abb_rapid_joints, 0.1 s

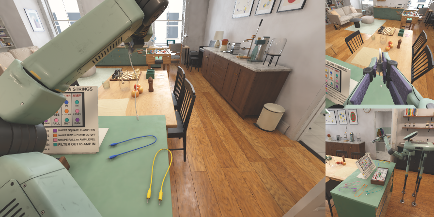R joints -60 117 50 97 116 94 -57, 795 107 437, 84 34 -42, 37 -93 -1, 10. Torso joints 586. Base. Head -1 31. Camera 246 -2 489, 86 -2 -52, -2 -100 0
MoveAbsJ [-60.3,116.6,49.9,97.0,116.5,94.2,-57.2], vmax, fine, tool0;
g_MoveTo 10.4;
Set_torso [586.3];
Set_base [0.0,0.0,0.0];
Set_head [-1.3,31.0];

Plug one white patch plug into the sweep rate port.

MoveAbsJ [-60.3,116.5,49.9,97.0,116.4,94.2,-57.1], vmax, fine, tool0;
g_MoveTo 0.0;
Set_base [-0.1,0.2,0.0];
